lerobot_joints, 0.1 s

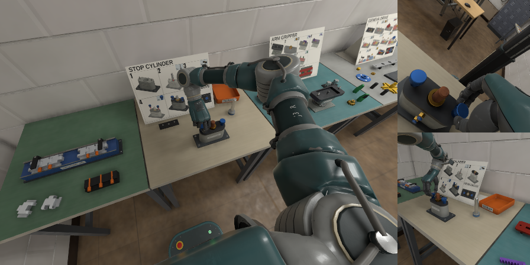R joints 86 31 -110 68 114 -100 -151, 511 -190 120, 0 1 -100, -100 -9 0, 18, tips 14 30 124, 24 63 125, 7 65 125, -10 43 56, -22 42 51. Torso joints 810. Base. Head -20 55. Camera 122 -29 671, 54 -19 -82, -34 -94 0
{"j1.pos": 86.3, "j2.pos": 31.1, "j3.pos": -110.4, "j4.pos": 68.0, "j5.pos": 114.3, "j6.pos": -100.3, "j7.pos": -150.6, "grip.pos": 19, "thumb_x.pos": 14.3, "thumb_y.pos": 30.4, "thumb_z.pos": 124.1, "index_x.pos": 23.6, "index_y.pos": 62.7, "index_z.pos": 125.3, "middle_x.pos": 6.8, "middle_y.pos": 64.6, "middle_z.pos": 125.3, "ring_x.pos": -10.0, "ring_y.pos": 42.9, "ring_z.pos": 55.9, "little_x.pos": -21.7, "little_y.pos": 41.6, "little_z.pos": 50.6, "t1.pos": 810.5, "forward.pos": 0.0, "left.pos": 0.0, "turn_left.pos": 0.0, "pan.pos": -20.1, "tilt.pos": 54.9}

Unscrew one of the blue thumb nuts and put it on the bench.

{"j1.pos": 88.6, "j2.pos": 28.5, "j3.pos": -113.7, "j4.pos": 73.4, "j5.pos": 105.1, "j6.pos": -102.3, "j7.pos": -166.6, "grip.pos": 4, "thumb_x.pos": 12.3, "thumb_y.pos": 45.5, "thumb_z.pos": 119.3, "index_x.pos": 22.6, "index_y.pos": 55.1, "index_z.pos": 123.1, "middle_x.pos": 6.3, "middle_y.pos": 56.5, "middle_z.pos": 122.2, "ring_x.pos": -10.1, "ring_y.pos": 43.2, "ring_z.pos": 55.7, "little_x.pos": -21.3, "little_y.pos": 41.7, "little_z.pos": 50.5, "t1.pos": 809.9, "forward.pos": -0.1, "left.pos": 0.0, "turn_left.pos": 0.0, "pan.pos": -20.1, "tilt.pos": 54.9}
